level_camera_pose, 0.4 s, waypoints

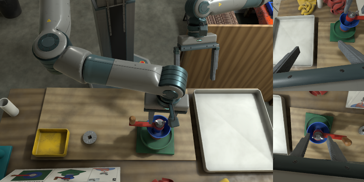R 101 744 299, 0 100 0, -100 0 6, 56. L 241 724 464, 9 80 -59, -99 0 -14, 128. Base. Camera 958, 2 87 49, 100 -2 0
R525686325500600500400500506056 L560681366509580441401500486128 B500500500

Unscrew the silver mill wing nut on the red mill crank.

R525689325500600500400500506056
